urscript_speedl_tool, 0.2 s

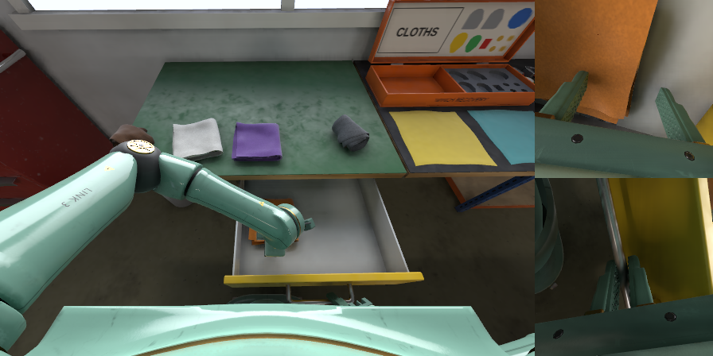R 163 575 1, -38 73 57, -1 -62 79, 12. L 7 591 164, -11 98 15, -1 15 -99, 78. Base. Head 0 57. Camera 1279, 0 84 54, 100 0 0

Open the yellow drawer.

speedl(in_tool([0.000, 0.000, 0.000, 0.00, 0.00, 0.00]), a=5) # right
rq_move(255) # right
speedl(in_tool([-0.011, -0.020, -0.102, -0.12, 0.11, -0.01]), a=5) # left
rq_move(66) # left
set_base([0.000, 0.000, 0.00])
set_head([0.00, 0.00])
